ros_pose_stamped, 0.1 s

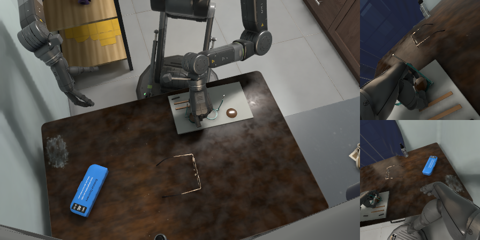R 478 -217 184, -29 68 -68, 93 4 -36, 96, tips 15 -12 123, 21 106 124, 4 106 125, -13 107 122, -28 104 102. L 446 133 12, 0 0 -100, -92 -39 0, 23, tips 16 -21 106, 17 -72 108, 6 -45 64, -10 -42 58, -22 -41 52. Base. Camera 966 149 1019, -44 -6 -89, -16 99 1
right_pose: {position: {x: 0.4776, y: -0.2168, z: 0.1842}, orientation: {x: -0.681, y: -0.611, z: -0.130, w: 0.381}}
right_gripper: {position: 0.0960}
right_thumb: {thumb_x: 0.0150, thumb_y: -0.0120, thumb_z: 0.1231}
right_index: {index_x: 0.0211, index_y: 0.1056, index_z: 0.1242}
right_middle: {middle_x: 0.0040, middle_y: 0.1062, middle_z: 0.1253}
right_ring: {ring_x: -0.0125, ring_y: 0.1067, ring_z: 0.1216}
right_little: {little_x: -0.0281, little_y: 0.1044, little_z: 0.1022}
left_pose: {position: {x: 0.4461, y: 0.1328, z: 0.0119}, orientation: {x: -0.832, y: 0.554, z: -0.002, w: 0.001}}
left_gripper: {position: 0.0226}
left_thumb: {thumb_x: 0.0165, thumb_y: -0.0208, thumb_z: 0.1065}
left_index: {index_x: 0.0169, index_y: -0.0721, index_z: 0.1077}
left_middle: {middle_x: 0.0061, middle_y: -0.0447, middle_z: 0.0640}
left_ring: {ring_x: -0.0103, ring_y: -0.0417, ring_z: 0.0579}
left_little: {little_x: -0.0216, little_y: -0.0412, little_z: 0.0524}
base: {forward: 0.0000, left: 0.0000, turn_left: 0.000}

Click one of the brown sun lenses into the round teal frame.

right_pose: {position: {x: 0.4775, y: -0.2168, z: 0.1843}, orientation: {x: -0.682, y: -0.611, z: -0.130, w: 0.381}}
right_thumb: {thumb_x: 0.0149, thumb_y: -0.0119, thumb_z: 0.1231}
left_pose: {position: {x: 0.4456, y: 0.1327, z: 0.0096}, orientation: {x: -0.833, y: 0.554, z: -0.002, w: 0.001}}
left_gripper: {position: 0.0074}
left_thumb: {thumb_x: 0.0164, thumb_y: -0.0234, thumb_z: 0.1054}
left_index: {index_x: 0.0176, index_y: -0.0672, index_z: 0.1063}
left_middle: {middle_x: 0.0061, middle_y: -0.0448, middle_z: 0.0640}
left_ring: {ring_x: -0.0104, ring_y: -0.0419, ring_z: 0.0578}
left_little: {little_x: -0.0209, little_y: -0.0404, little_z: 0.0529}
